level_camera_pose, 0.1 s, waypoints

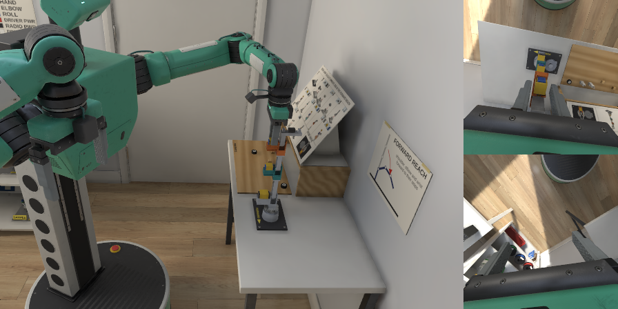R -241 379 516, 1 100 -1, 39 1 92, 110. L 170 565 1015, 0 100 0, -5 0 100, 33. Base. Camera 903, 3 53 85, 100 -6 0
R440595379501600499539501592110 L542641504500600500495500600033 B500500500

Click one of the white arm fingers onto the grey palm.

R440595379500600500539500592110 L542634504500600500495500600033
